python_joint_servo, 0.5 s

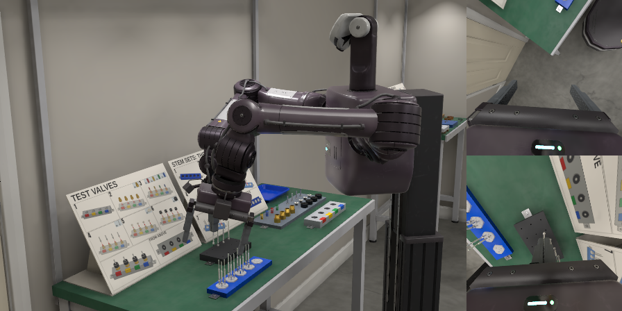R joints 101 37 -116 103 -69 4 -57, 465 -164 894, 0 0 -100, 53 -85 1, 1. L joints 143 70 -138 101 -74 18 -159, 500 384 1060, 23 -14 -96, -96 12 -25, 110. Torso joints 740. Base. Camera 571 1554 1519, -10 -97 -22, -99 10 -2
right.servo_j([1.763, 0.645, -2.027, 1.802, -1.208, 0.065, -1.000])
right.gripper.move(0.001)
left.servo_j([2.502, 1.219, -2.405, 1.765, -1.292, 0.313, -2.780])
left.gripper.move(0.110)
torso.move(0.740)
base.move(0.000, 0.000, 0.000)

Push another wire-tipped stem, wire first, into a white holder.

right.servo_j([1.785, 0.561, -1.961, 1.994, -1.250, 0.050, -0.729])
right.gripper.move(0.000)
left.servo_j([2.502, 1.217, -2.405, 1.763, -1.292, 0.315, -2.781])
